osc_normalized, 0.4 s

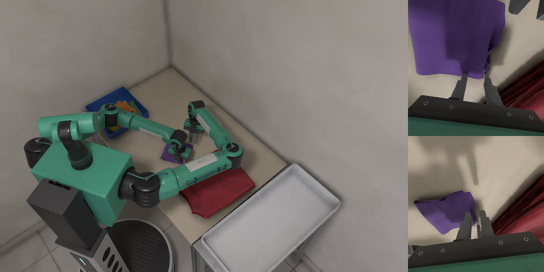R 572 -243 75, -33 -1 -94, 3 -100 0, 18. L 451 -216 24, 0 0 -100, 3 -100 0, 35. Base. Camera -449 -680 1543, 58 21 -79, 34 -94 0

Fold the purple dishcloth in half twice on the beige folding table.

[0.000, 0.000, 0.000, 0.000, 0.000, 0.000, 0.67, -0.001, 0.001, -0.030, 0.000, 0.000, 0.000, 0.41, 0.000, 0.000, 0.000]
